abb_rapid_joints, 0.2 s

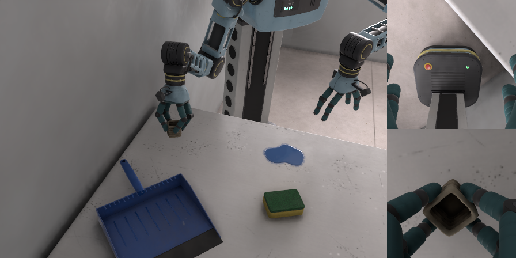R joints -10 8 59 127 -158 108 -82, 269 -535 81, 29 -18 -94, -78 -61 -12, 17, tips 19 -17 130, 19 16 130, -19 19 131, -19 -19 131. L joints 77 14 -92 95 -103 86 -9, 411 -20 81, 0 0 -100, 0 -100 0, 112, tips 19 66 131, 19 -66 131, -19 -66 131, -19 66 131. Torso joints 604. Camera 1074 -856 789, -69 33 -64, 43 90 0
T_ROB_R: MoveAbsJ [-10.0,7.6,58.7,127.5,-158.3,108.3,-82.3], vmax, fine, tool0;
T_ROB_R: g_MoveTo 16.6;
T_ROB_R: Set_thumb [19.0,-16.9,130.0];
T_ROB_R: Set_index [18.6,15.9,130.4];
T_ROB_R: Set_middle [-18.6,18.6,130.8];
T_ROB_R: Set_ring [-18.6,-18.7,130.9];
T_ROB_L: MoveAbsJ [76.7,14.2,-91.5,94.7,-103.3,86.3,-8.9], vmax, fine, tool0;
T_ROB_L: g_MoveTo 111.7;
T_ROB_L: Set_thumb [18.6,66.1,131.0];
T_ROB_L: Set_index [18.6,-66.1,131.0];
T_ROB_L: Set_middle [-18.6,-66.1,131.0];
T_ROB_L: Set_ring [-18.6,66.2,131.0];
Set_torso [603.8];

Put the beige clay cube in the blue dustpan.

T_ROB_R: MoveAbsJ [-10.0,8.2,58.5,127.3,-157.7,108.2,-81.8], vmax, fine, tool0;
T_ROB_R: g_MoveTo 1.6;
T_ROB_R: Set_thumb [18.5,-12.0,128.5];
T_ROB_R: Set_index [18.6,5.4,126.5];
T_ROB_R: Set_middle [-18.6,8.1,127.3];
T_ROB_R: Set_ring [-18.6,-5.7,126.4];
